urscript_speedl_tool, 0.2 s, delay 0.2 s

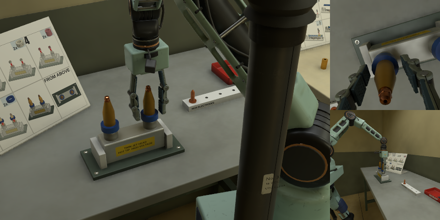R -55 645 975, 0 100 -1, -91 0 -41, 60. Base. Camera 775, -1 55 83, 100 2 0

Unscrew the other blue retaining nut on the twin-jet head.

speedl(in_tool([0.000, -0.001, -0.004, 0.00, 0.00, 0.00]), a=5)
rq_move(187)
set_base([0.000, 0.000, 0.00])
